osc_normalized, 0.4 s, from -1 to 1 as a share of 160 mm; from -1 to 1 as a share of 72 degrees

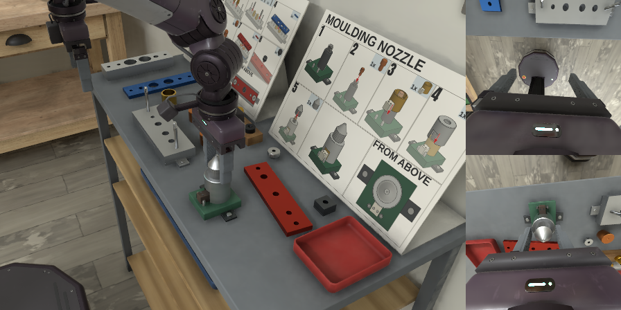R 543 -354 85, 0 0 -100, -6 100 0, 48. L 374 -31 164, 0 0 -100, 0 -100 0, 110. Base. Camera 279 -953 611, 35 72 -60, 90 -43 1

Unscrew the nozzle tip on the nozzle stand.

[0.000, 0.005, -0.001, -0.001, -0.005, 0.000, 0.37, 0.000, 0.000, 0.000, 0.000, 0.000, 0.000, -1.00, 0.000, 0.000, 0.000]
